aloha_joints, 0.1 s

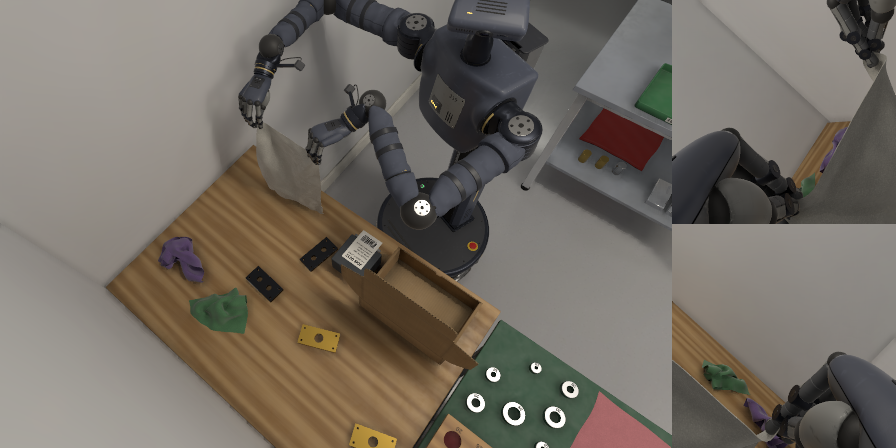R joints 86 71 -78 102 102 -35 -10, 604 -264 326, 34 30 -89, 72 52 45, 0, tips 11 53 122, 21 49 125, 1 51 126, -12 47 122, -27 49 110. L joints 81 7 -74 112 22 -103 68, 523 -77 325, 45 4 -89, -87 24 -43, 0, tips 16 -49 124, 22 -55 127, 5 -43 123, -13 -47 122, -27 -49 109. Torso joints 729. Base. Camera 817 621 1386, -20 -40 -89, -85 52 -5
[1.416, 0.125, -1.283, 1.962, 0.384, -1.805, 1.186, 0.00, 0.016, -0.049, 0.124, 0.022, -0.055, 0.127, 0.005, -0.043, 0.123, -0.013, -0.047, 0.122, -0.027, -0.049, 0.109, 1.502, 1.234, -1.357, 1.777, 1.773, -0.615, -0.174, 0.00, 0.011, 0.053, 0.122, 0.021, 0.049, 0.125, 0.001, 0.051, 0.126, -0.012, 0.047, 0.122, -0.027, 0.049, 0.110, 0.729, 0.000, 0.000, 0.000]

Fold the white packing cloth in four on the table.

[1.500, 0.103, -1.312, 1.995, 0.452, -1.828, 1.202, 0.00, 0.019, -0.075, 0.110, 0.019, -0.032, 0.117, 0.005, -0.039, 0.121, -0.013, -0.047, 0.122, -0.027, -0.049, 0.109, 1.512, 1.303, -1.333, 1.838, 1.811, -0.618, -0.191, 0.00, 0.018, 0.076, 0.110, 0.019, 0.032, 0.117, 0.005, 0.041, 0.121, -0.012, 0.047, 0.122, -0.027, 0.049, 0.110, 0.731, 0.000, 0.000, 0.000]
